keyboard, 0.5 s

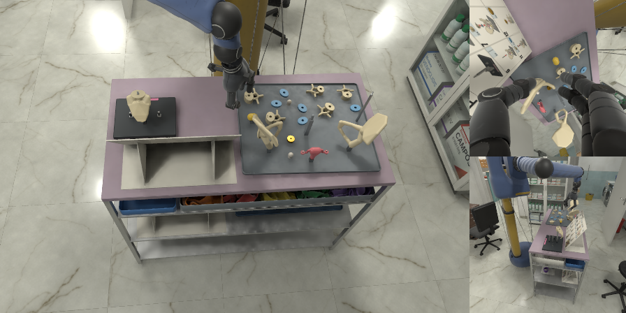R 85 1012 833, 21 96 19, 39 -26 88, 42, tips 0 -33 176, 15 32 178, -15 32 179. Base. Camera 2159, 5 86 51, 100 -6 0

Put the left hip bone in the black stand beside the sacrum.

> d71 f1 s85 i14 e12 j5
